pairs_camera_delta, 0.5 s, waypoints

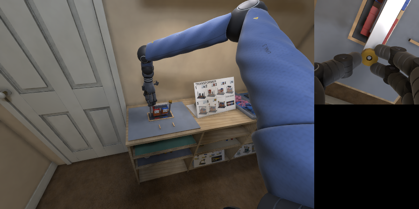R -58 -14 810, 0 81 59, 56 49 -67, 15, tips 0 -18 175, 15 21 178, -15 17 176. Camera 627, 0 -81 -59

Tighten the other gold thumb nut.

position x=+2 y=-2 z=+2 rotation rx=+0.0 ry=+45.9 rz=+33.7 grip=-15 thumb thumb_x=+0 thumb_y=+18 thumb_z=-8 index index_x=+0 index_y=-18 index_z=-6 middle middle_x=+0 middle_y=-13 middle_z=-5
